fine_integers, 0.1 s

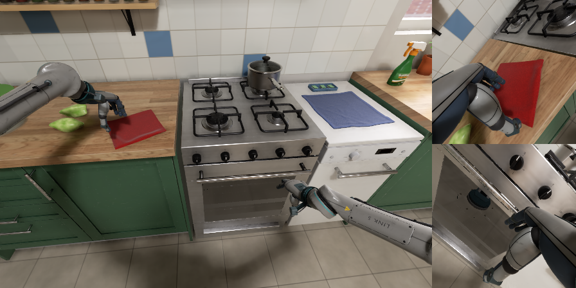R 598 -198 737, 11 4 -99, 93 36 12, 93, tips 15 -10 122, 21 103 119, 4 105 123, -12 105 119, -28 102 98. L 648 437 1013, 1 1 -100, -100 8 -1, 76, tips 15 -2 122, 21 -93 122, 4 -93 123, -12 -94 120, -28 -93 103. Camera 132 11 1409, 74 10 -66, 14 -99 0
59779,-19804,73696,17348,25314,1551,9310,1500,-1009,12194,2127,10343,11904,408,10512,12306,-1250,10539,11946,-2832,10151,9841,64804,43679,101272,-21260,22954,30,7569,1513,-219,12223,2125,-9308,12197,413,-9267,12277,-1242,-9378,11978,-2818,-9342,10259

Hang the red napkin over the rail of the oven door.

59908,-22210,73592,15539,25644,2851,9310,1481,-970,12205,2128,10337,11907,403,10493,12310,-1256,10535,11947,-2838,10148,9844,64842,43698,101229,-21261,22954,44,7553,1528,-206,12222,2117,-9243,12192,412,-9286,12278,-1248,-9441,11986,-2823,-9355,10307
